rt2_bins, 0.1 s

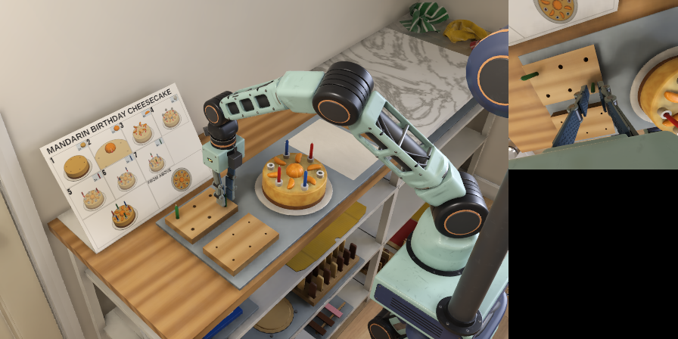R 559 162 72, 0 0 -100, -1 -100 0, 23. Base. Camera -165 855 1016, 51 -57 -65, -74 -67 1

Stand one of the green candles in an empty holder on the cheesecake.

0 128 128 128 128 128 128 255 128 128 128
